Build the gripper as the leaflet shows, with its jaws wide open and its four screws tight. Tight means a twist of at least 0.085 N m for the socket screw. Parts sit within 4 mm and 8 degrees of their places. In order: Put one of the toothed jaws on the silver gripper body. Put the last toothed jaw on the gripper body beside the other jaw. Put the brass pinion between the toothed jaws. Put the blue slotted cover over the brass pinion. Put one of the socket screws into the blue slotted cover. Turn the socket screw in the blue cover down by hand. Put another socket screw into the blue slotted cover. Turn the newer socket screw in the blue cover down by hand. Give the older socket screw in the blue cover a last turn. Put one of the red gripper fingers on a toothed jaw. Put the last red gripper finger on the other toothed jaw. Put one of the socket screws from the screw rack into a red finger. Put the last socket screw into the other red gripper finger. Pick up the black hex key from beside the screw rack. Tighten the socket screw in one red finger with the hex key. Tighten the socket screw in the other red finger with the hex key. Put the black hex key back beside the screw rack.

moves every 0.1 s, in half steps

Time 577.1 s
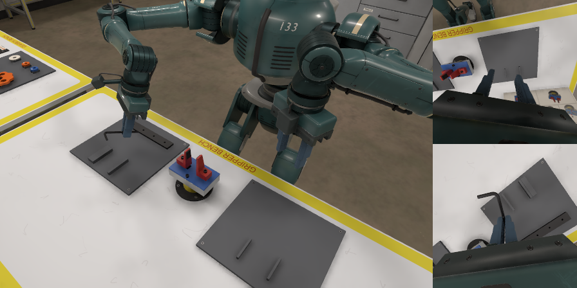C543 R443631399469593483454501589005e425583475 L541602351501600499551499414044e614569348

R487518506504532489500
R487518506504532489500
R487518506504532489500
R487520506504532487500
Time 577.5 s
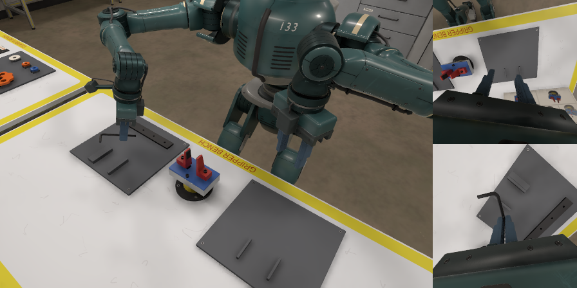C543 R440635400474596493478501597005e426585474 L541602351501600499551499414044e614569348

R485518506502532490500
R484518504502534490500
R484518502501532490500
R484520504499532492500
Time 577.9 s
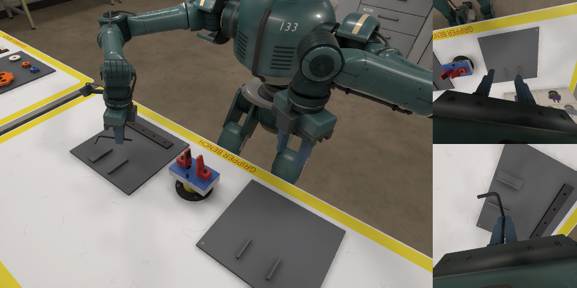C543 R437639401480598500499500600005e426587474 L541602351501600499551499414044e614569348

R485522506497534492500
R487520506497534492500
R486520504497534492500
R486520504499534492500
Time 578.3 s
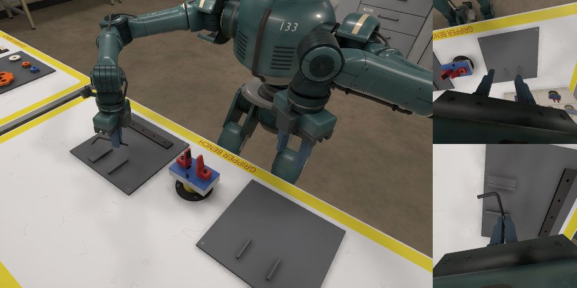C543 R433644402488599503528501596005e426590475 L541602351501600499551499414044e614569348

R486520504499532492500
R486522504497532492500
R486526504497532492500
R488530502497528492500
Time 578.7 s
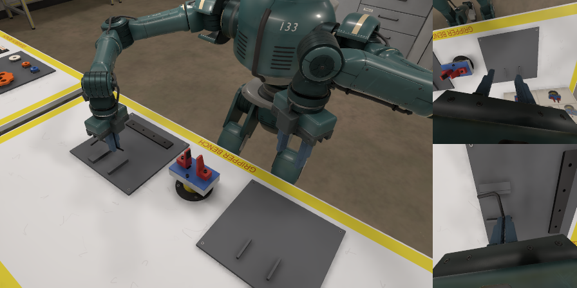C543 R430649403495600503550500587005e426593477 L541602351501600499551499414044e614569348

R492532501497520494500
R496528501500512498500
R498524500500506500500
R500518500
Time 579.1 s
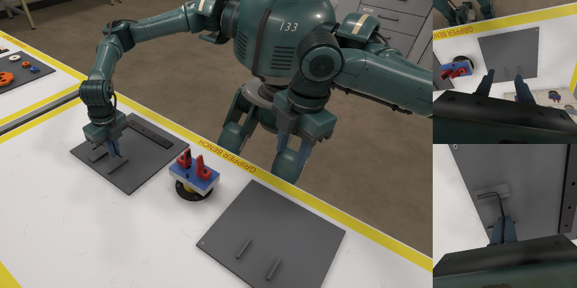C543 R429655403498600503559499581005e427595478 L541602351501600499551499414044e614569348

hold
hold
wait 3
R500502500
R500506498
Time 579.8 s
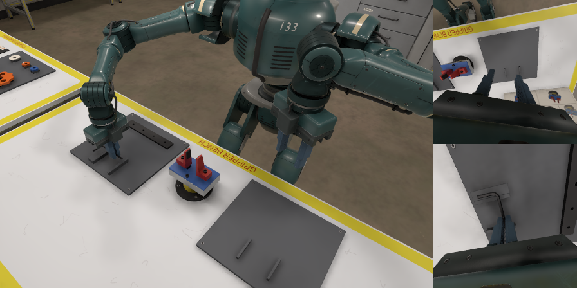C543 R429656403497600503559499581005e427596478 L541602351501600499551499414044e614569348

R500508498
R500508498
R500508500
R500508500
